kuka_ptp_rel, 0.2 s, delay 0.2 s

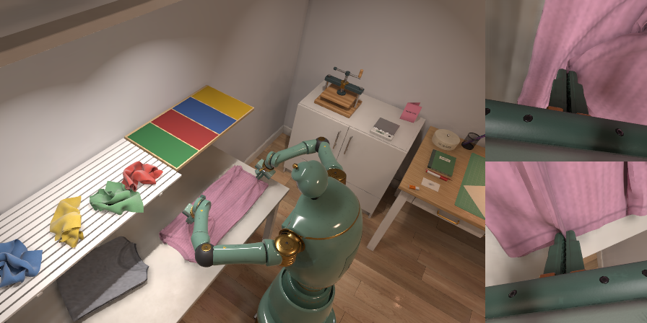R joints 91 58 -90 118 85 -88 1, 529 -256 814, 36 0 -93, 93 0 36, 3. L joints 103 46 -101 98 87 -75 0, 629 244 833, 43 0 -90, -89 -16 -42, 2. Torso joints 213. Base. Camera -101 987 2302, 37 -61 -70, -81 -58 8

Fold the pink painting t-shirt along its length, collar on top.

R: PTP_REL {A1 -0.68, A2 -0.01, A3 0.10, A4 -0.39, A5 -2.08, A6 1.04, A7 -0.29}
R: GRIP(5.3)
L: PTP_REL {A1 -0.93, A2 -0.75, A3 0.09, A4 -1.31, A5 -2.60, A6 1.39, A7 -0.50}
L: GRIP(0.0)
